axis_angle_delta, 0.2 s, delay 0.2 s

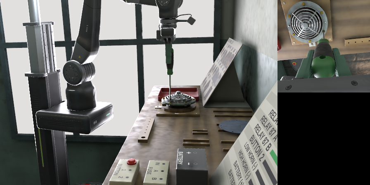R 545 -109 222, 0 0 -100, 21 -98 0, 31. Base. Camera 893 -1253 378, -38 90 -23, 92 38 -4

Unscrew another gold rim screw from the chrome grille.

position: -0.2 -0.1 -0.1; rotation: -0.19 0.06 0.98 1.4; gripper: 2.1
base: 0.0 0.0 0.0
